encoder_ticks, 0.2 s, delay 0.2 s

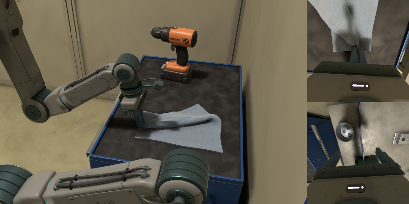R joints 48 0 68 0 -116 0, 726 -240 203, 0 0 -100, 0 -100 0, 110. L joints 13 -5 110 -8 -113 -6, 534 218 116, 17 3 -98, -5 -100 -4, 5. Torso joints 915. Camera 748 -546 770, -18 79 -59, 98 22 0
2595,2048,2819,2047,732,2048,110,2197,1987,3303,1957,761,1982,5,915

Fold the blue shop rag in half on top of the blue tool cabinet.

2595,2048,2820,2047,732,2048,110,2197,1985,3301,1955,761,1981,45,915
